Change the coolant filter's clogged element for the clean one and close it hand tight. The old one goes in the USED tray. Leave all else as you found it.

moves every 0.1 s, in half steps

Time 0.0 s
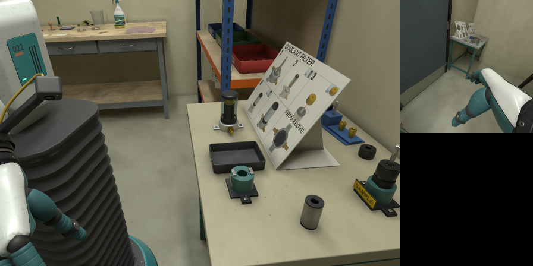C531 R461572294544590498526485404096t515488623i521606624m504606625r487607622l472604602e361529286

R502496504
R502492504
R502480504e498492501
R503464505e499492498
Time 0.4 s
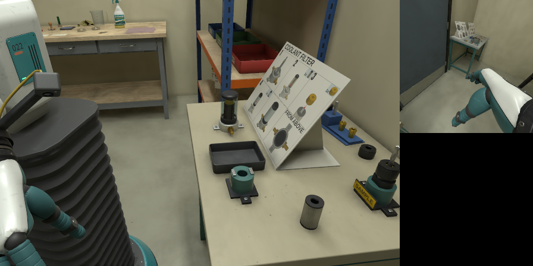C531 R461570294544590498526485404096t515488623i521606624m504606625r487607622l472604602e361528286

R502448504e498482501
R502450504e498482501
R504452505e498480501
R504450505e498474501
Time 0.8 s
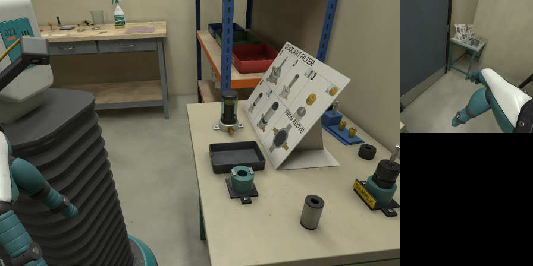C531 R461561294544590498526485405096t515488623i521606624m504606625r487607622l472604602e361526286

R504450503e498468501
R502452504e498466501
R502456504e498466501
R504460503e498466501
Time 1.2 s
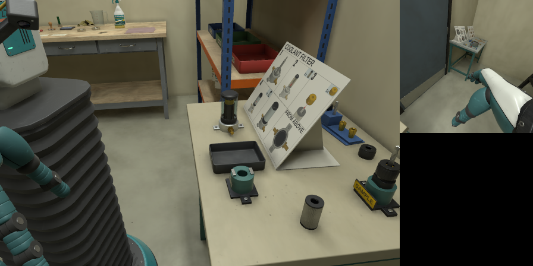C531 R461552294544590498526485405096t515488623i521606624m504606625r487607622l472604602e361521287

R504460503e498464501
R504458503e498462501
R503460505e498460501
R503464505e498458501
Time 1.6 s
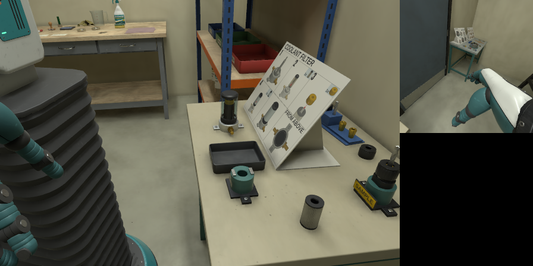C531 R461545294544590498526485404096t515488623i521606624m504606625r487607622l472604602e361515287

R503472505e496460500
R504484503e496472500
hold
hold
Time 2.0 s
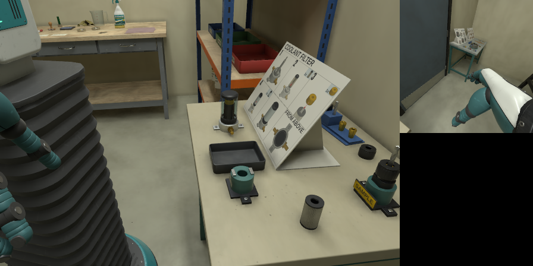C531 R461542294544590498526485404096t515488623i521606624m504606625r487607622l472604602e361510287

hold
hold
hold
B500501504
B500505513
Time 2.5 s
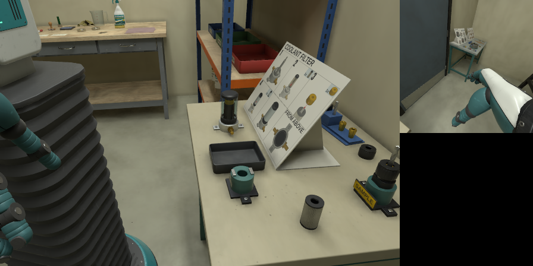C531 R461542294544590498526485405096t515488623i521606624m504606625r487607622l472604602e361511287

B500511526
B499517539
B498521551
B498526562
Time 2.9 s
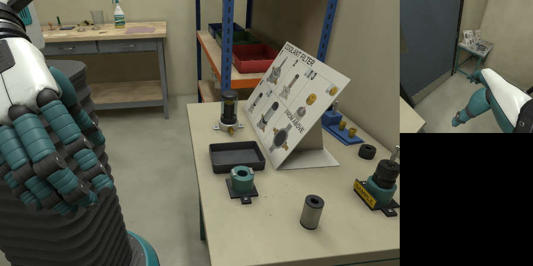C531 R474542309544590503535485408096t515488623i521606624m504606625r487607622l472604602e375511292

B498529571
B497531576
B497533580
B497534581
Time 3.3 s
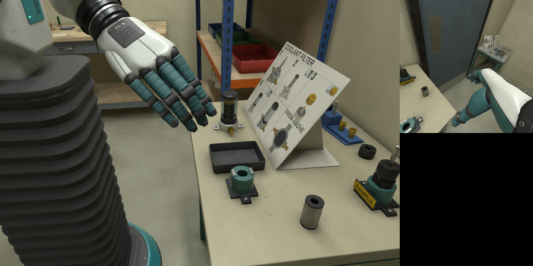C531 R495542344543590512554485417096t515488623i521606624m504606625r487607622l472604602e402511307

B497533580
B497531577
B497529572
B498526563
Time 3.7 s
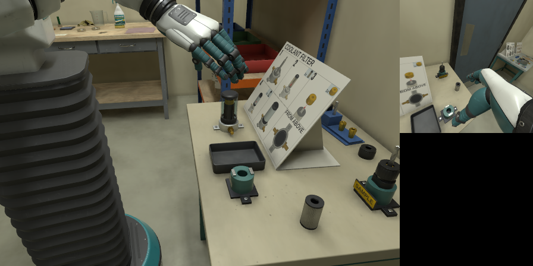C531 R508542385539590521571485431096t515488623i521606624m504606625r487607622l472604602e426511328

B499522553
B499517541
B499512528
B500506514
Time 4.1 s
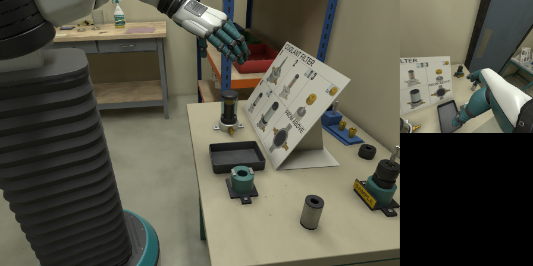C531 R512542409536590525579485440096t515488623i521606624m504606625r487607622l472604602e437510342

hold
hold
hold
hold
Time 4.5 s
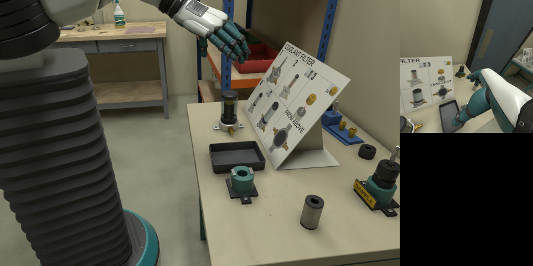C531 R512542409536590526579485441096t515488623i521606624m504606625r487607622l472604602e437510343

hold
hold
hold
hold
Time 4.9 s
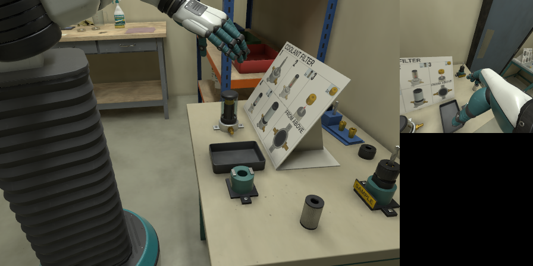C531 R512542410536590526579485441096t515488623i521606624m504606625r487607622l472604602e437511343

hold
hold
Ri501500500r500487501l500497502
Ri502500500m501500500r500460494l502476507
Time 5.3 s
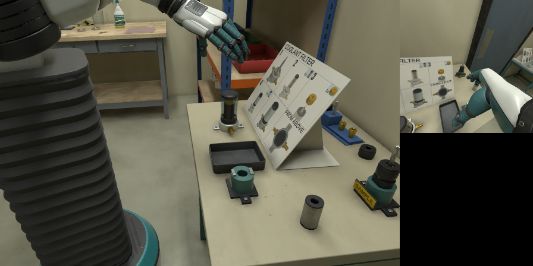C531 R512542410536590526579485441096t515488623i521606624m504606625r488603622l472604603e437511343

Ri502500500m502500500r502440468l506444494
Rr503451451l507440465
Rr503477455l504464454
Rl501493468
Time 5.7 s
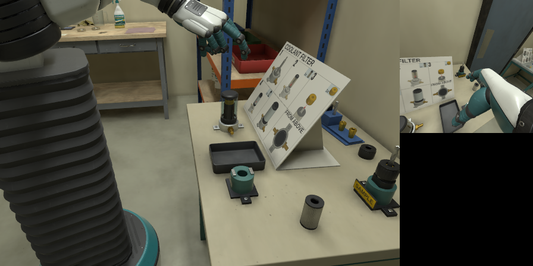C531 R512542410536590526579485441096t515488623i523606624m506606625r490540575l479537574e437511343

Rr500500492l500501487
R501498506r500501497l501501495
R507516519516500506500
R517540539540500514500r500500499
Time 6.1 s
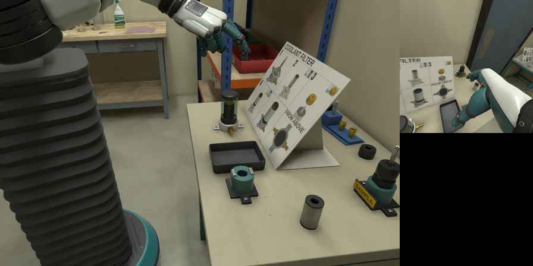C531 R512543411535589528579487440096t515488623i523606624m506606625r490540566l479539560e438512343

R524556550558500519500
R527558551565504520500
R529550541566510517500
R532542533568514516500
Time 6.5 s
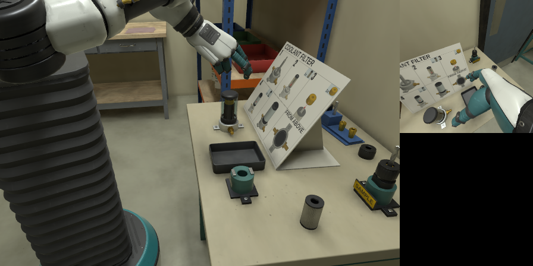C531 R517554421526575561577522440096t515488623i523606624m506606625r490540566l479539560e437519344

R533534522564518513500
R535532512564522513500
R537528498563526511500
R540526487560528509500
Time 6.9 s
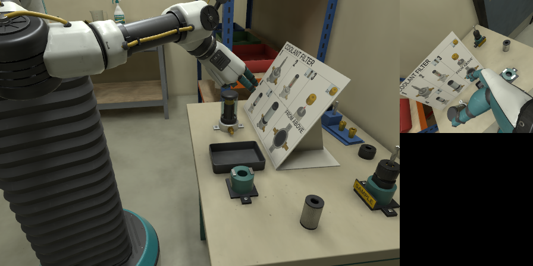C531 R524559424531546583566553447096t515488623i523606624m506606625r490540566l479539560e434525344

R544524472557532508500
R543526461556536506500
R543526446553540503500
R541528433552542502500
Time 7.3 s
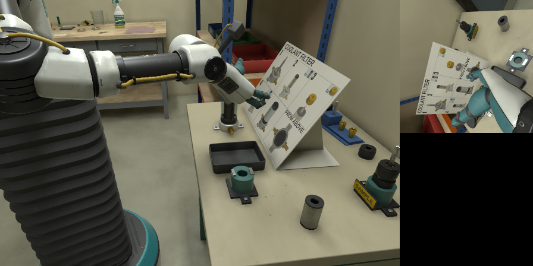C531 R533564416550515586552574457096t515488623i523606624m506606625r490540566l479539560e431530344

R529520446538532500500
R514510473
R501500497504504500500
R498496505
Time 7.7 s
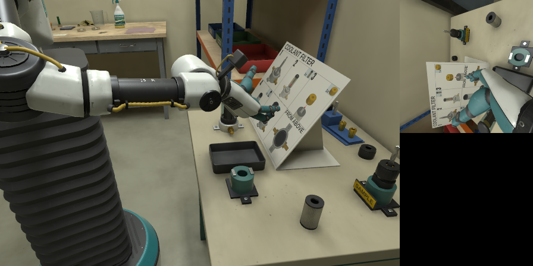C531 R538566408561501579546581464096t515488623i523606624m506606625r490540566l479539560e429533344

hold
hold
hold
hold
R496494506
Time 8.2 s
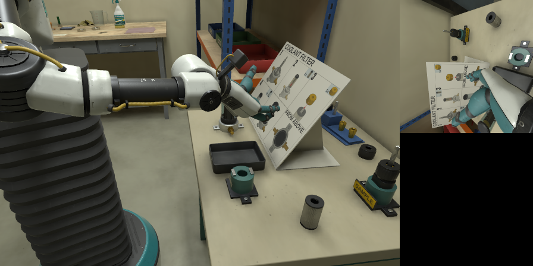C531 R538566408561501579546581464096t515488623i523606624m506606625r490540566l479539560e429533344

R495492509
hold
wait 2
R498496505
R499492507504502500500
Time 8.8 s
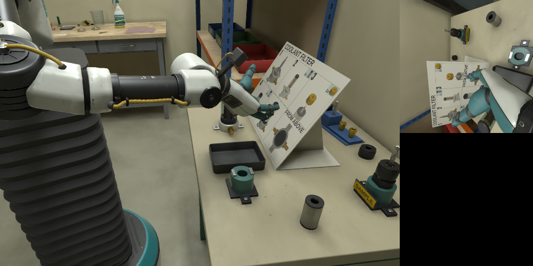C531 R538566409561501579546581464096t515488623i523606624m506606625r490540566l479539560e429533344

R497486517516504501500
R498476528531508500500
R496464538547510501500
R496452542563514501500
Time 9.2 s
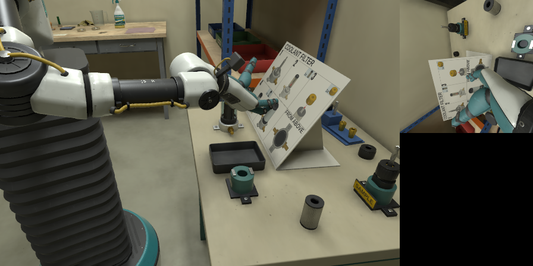C531 R538562413564487575544587477096t515488623i523606624m506606625r490540566l479539560e428536346

R495442545578518505500
R495432540592522506500
R495426531606524508500
R495426518617526512500
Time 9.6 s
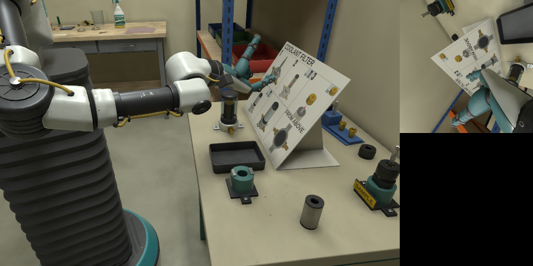C531 R538548418574453547541588524096t515488623i523606624m506606625r490540566l479539560e425547351

R495434503626528517500
R495446489635528521500
R495468480641530525500
R493490477646530527500
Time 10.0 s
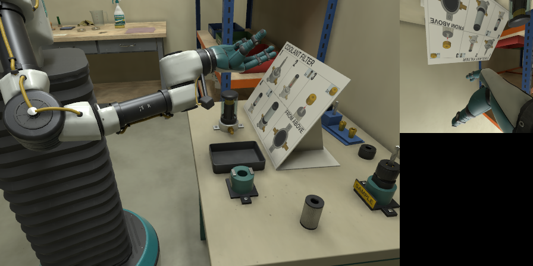C531 R538539413585449485541546579096t515488623i523606624m506606625r490540566l479539560e421562363

R490516478649528532500
R484542485648528535500
R478564500645526538500
R472578520639526539500
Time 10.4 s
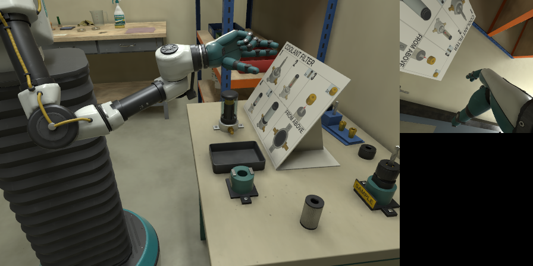C531 R535549408583509445555473579096t515488623i523606624m506606625r490540566l479539560e417574380

R467584543631524541500
R463584562623520543500
R458578578612518543500
R455564586599514543500
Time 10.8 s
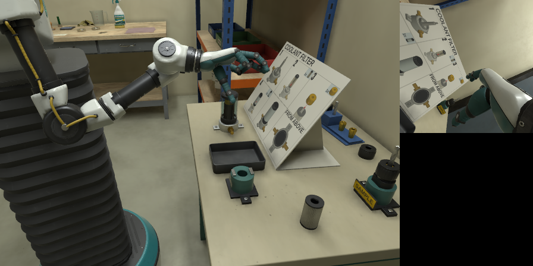C531 R528567419565569469576443531096t515488623i523606624m506606625r490540566l479539560e412581399

R453552592589512541500
R454538589576508538500
R459526580562506532500
R463516567549504527500
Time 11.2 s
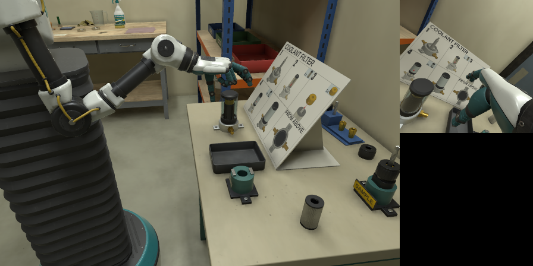C531 R519577438543590509590457498096t515488623i523606624m506606625r490540566l479539560e409583413

R473508551535502521500
R482504536522502514500
R491500518510500506500
R495498507504500503500
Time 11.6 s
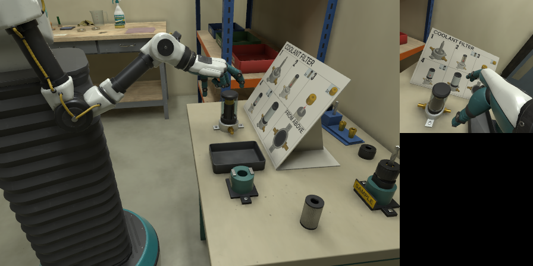C531 R515579446534591525594468490096t515488623i523606624m506606625r490540566l479539560e408583418

hold
hold
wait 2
R498498501
R500498500
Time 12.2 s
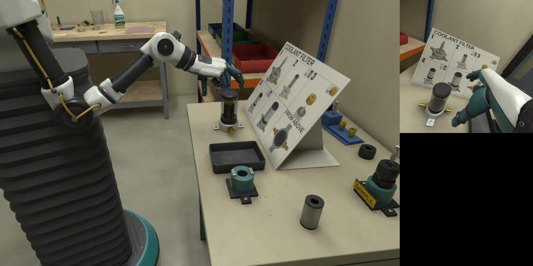C531 R515579446534591525594468490096t515488623i523606624m506606625r490540566l479539560e408583418

R499500498
hold
R498498501
hold
Rt500501500i500499500m500499500
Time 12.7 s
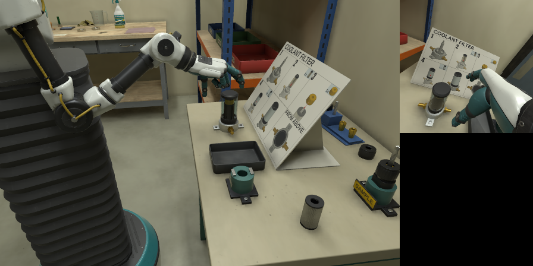C531 R515579445534591525594468490096t515488623i523605624m506606625r490540566l479539560e408583417

R507496510502512508500t500512501i500492501m500488500
R522494523503532521500
R532492533504550531500t500507501i501493501m500495500
R534492537504556536500i500498500m501500500
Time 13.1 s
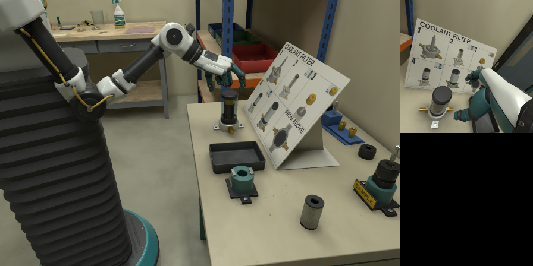C531 R519579449525595521593482468083t515499625i524597626m506596625r490540566l479539560e415580429

R527494533500556536500t500508501i500494501m500496500r500500498l500500498
R520496528496556533500t500499500i500500499m500499500r499500500l500500499
R513498527492558530500t500508501i500496501m500495500r500500499l500500499
R509504531490560525500t500497499i500501500m500501500r500500501l500500501
